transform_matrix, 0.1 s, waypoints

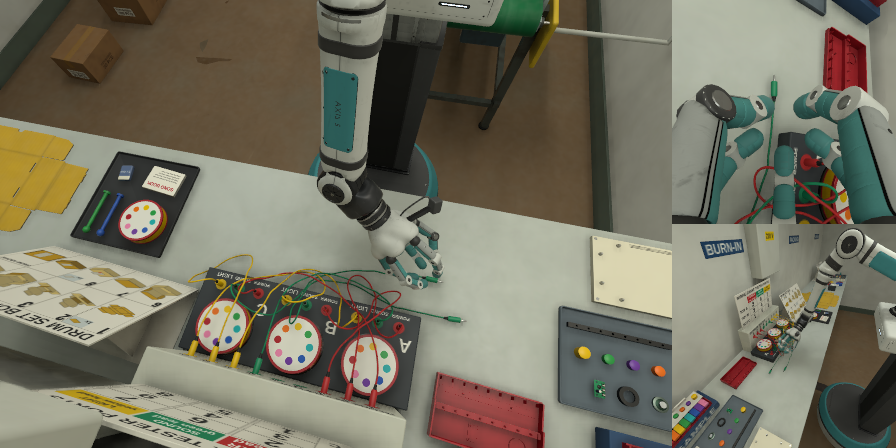R 597 204 143, 31 72 -62, 84 -52 -17, 36, tips 0 -26 147, 25 -8 146, 16 21 147, -15 21 147, -25 -8 146. Base. Camera 808 116 819, -37 -15 -92, -24 97 -6
matrix: 0.445 0.839 0.315 0.597 0.470 -0.518 0.715 0.204 0.763 -0.170 -0.624 0.143; gripper: 0.036; thumb: 0.000 -0.026 0.147; index: 0.025 -0.008 0.146; middle: 0.016 0.021 0.147; ring: -0.015 0.021 0.147; little: -0.025 -0.008 0.146
base: 0.000 0.000 0.000

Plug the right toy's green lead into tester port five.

matrix: 0.379 0.913 0.150 0.569 0.583 -0.362 0.728 0.225 0.719 -0.189 -0.669 0.109; gripper: 0.037; thumb: 0.000 -0.027 0.147; index: 0.026 -0.009 0.146; ring: -0.016 0.021 0.147
